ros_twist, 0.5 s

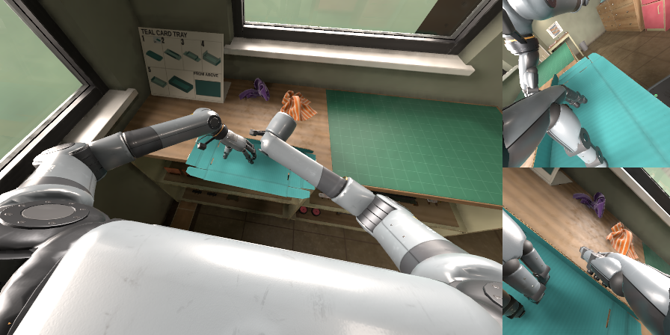R 555 -1 835, -17 0 -99, 99 -2 -17, 0, tips 67 95 80, 27 83 104, 6 86 111, -16 82 106. L 496 134 815, -2 -3 -100, -3 100 -3, 96, tips 17 14 122, 29 -106 123, 6 -110 124, -18 -107 121. Base. Head 10 60. Camera 112 12 1422, 49 9 -87, 17 -98 0

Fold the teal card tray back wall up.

right_twist: {linear: {x: -0.032, y: 0.002, z: -0.011}, angular: {x: 0.00, y: 0.00, z: 0.00}}
right_gripper: {position: 0.000}
right_thumb: {thumb_x: 0.000, thumb_y: 0.000, thumb_z: 0.000}
right_index: {index_x: 0.000, index_y: -0.003, index_z: 0.001}
right_middle: {middle_x: 0.000, middle_y: 0.000, middle_z: 0.000}
right_ring: {ring_x: 0.002, ring_y: -0.005, ring_z: -0.002}
left_twist: {linear: {x: 0.000, y: 0.000, z: 0.000}, angular: {x: 0.00, y: 0.00, z: 0.00}}
left_gripper: {position: 0.091}
left_thumb: {thumb_x: 0.000, thumb_y: -0.003, thumb_z: 0.000}
left_index: {index_x: 0.000, index_y: 0.000, index_z: 0.000}
left_middle: {middle_x: 0.000, middle_y: 0.008, middle_z: -0.001}
left_ring: {ring_x: 0.000, ring_y: 0.000, ring_z: 0.000}
cmd_vel: {linear: {x: 0.000, y: 0.000}, angular: {z: 0.000}}
head: {pan: 0.00, tilt: 0.00}
